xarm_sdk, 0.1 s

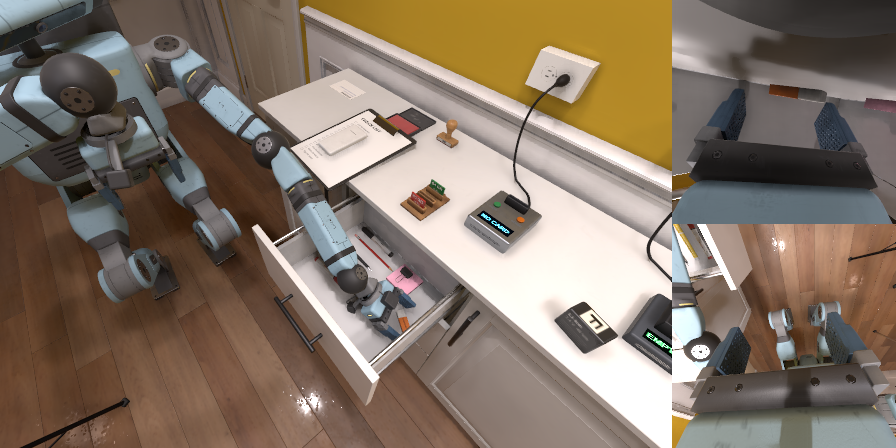R 587 66 449, 0 0 -100, 0 -100 0, 94. L 943 403 32, 76 34 -56, -41 91 0, 86. Camera 1096 89 818, -50 37 -78, 61 79 -2
right.set_servo_cartesian([586.7, 65.8, 448.7, 180.0, 0.0, -0.1])
right.set_gripper_position(850)
left.set_servo_cartesian([943.5, 403.4, 31.9, -179.9, 55.9, -155.8])
left.set_gripper_position(782)

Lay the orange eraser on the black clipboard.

right.set_servo_cartesian([586.4, 65.7, 448.9, 180.0, 0.0, -0.1])
left.set_servo_cartesian([942.2, 402.6, 27.6, -179.9, 55.9, -155.8])
